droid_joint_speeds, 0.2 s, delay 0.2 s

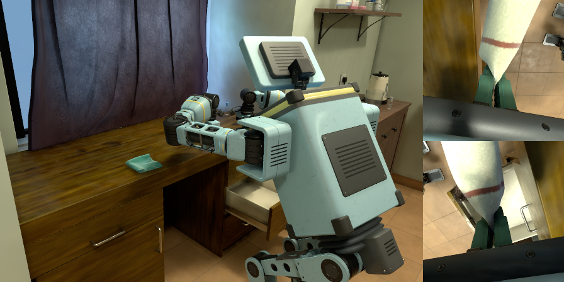R joints 123 26 -82 90 88 -97 -27, 560 -113 826, 0 0 -100, 100 0 0, 5. L joints 121 27 -79 91 87 -99 -26, 559 116 828, 0 0 -100, -100 0 0, 5. Torso joints 268. Base. Camera -641 949 1399, 76 -54 -36, -57 -82 4

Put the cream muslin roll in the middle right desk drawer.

[0.00, -0.01, 0.00, -0.01, 0.00, 0.00, 0.00, 0.95, 0.00, 0.01, 0.00, 0.00, 0.00, 0.00, -0.01, 0.96, 0.000, -0.018, -0.013, -0.04]
